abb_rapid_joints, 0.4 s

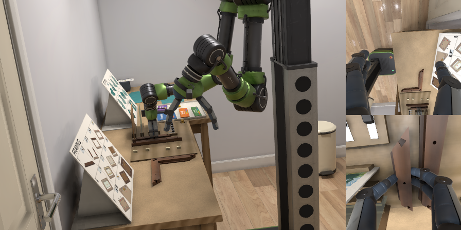R joints -8 5 83 -39 -93 -83, 489 -236 827, 0 0 -100, -1 100 0, 23, tips 0 -19 145, 12 21 146, -12 21 146. L joints 54 6 129 37 -108 138, 358 496 1092, 2 2 -100, 99 -14 2, 126, tips 0 75 145, 12 -74 147, -12 -74 147. Torso joints 728. Base. Camera 446 1768 1502, -3 -96 -28, -99 6 -11
T_ROB_R: MoveAbsJ [-7.6,4.9,83.3,-39.5,-93.1,-83.4], vmax, fine, tool0;
T_ROB_R: g_MoveTo 23.3;
T_ROB_R: Set_thumb [0.0,-19.4,144.9];
T_ROB_R: Set_index [11.5,21.0,146.3];
T_ROB_R: Set_middle [-11.5,21.1,146.2];
T_ROB_L: MoveAbsJ [54.3,5.8,129.0,37.1,-107.7,137.5], vmax, fine, tool0;
T_ROB_L: g_MoveTo 126.1;
T_ROB_L: Set_thumb [0.0,75.2,145.4];
T_ROB_L: Set_index [11.5,-74.1,146.5];
T_ROB_L: Set_middle [-11.5,-74.1,146.5];
Set_torso [727.6];
Set_base [0.0,0.0,0.0];

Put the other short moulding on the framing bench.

T_ROB_R: MoveAbsJ [-7.6,4.8,84.1,-39.5,-93.6,-83.8], vmax, fine, tool0;
T_ROB_R: g_MoveTo 8.3;
T_ROB_R: Set_thumb [0.0,-7.5,141.0];
T_ROB_R: Set_index [11.5,10.1,143.5];
T_ROB_R: Set_middle [-11.5,11.4,143.4];
T_ROB_L: MoveAbsJ [54.3,6.2,129.2,37.2,-108.1,137.8], vmax, fine, tool0;
Set_torso [732.7];
